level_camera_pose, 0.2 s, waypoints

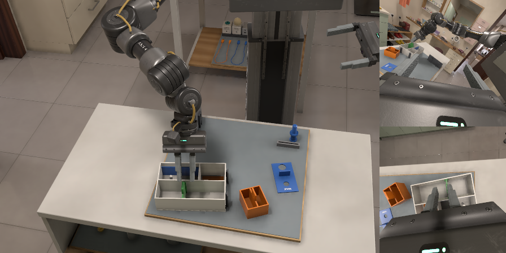R -70 952 802, -3 88 -48, -100 0 6, 23. L 363 764 1081, -99 7 -13, -14 -27 95, 110. Camera 1918, -4 69 72, 100 6 0
R482738450497588452400500506023 L591691520401507487486473595110

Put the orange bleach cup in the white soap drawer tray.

R495734450502586450400501497023 L591691520401507487485473595110
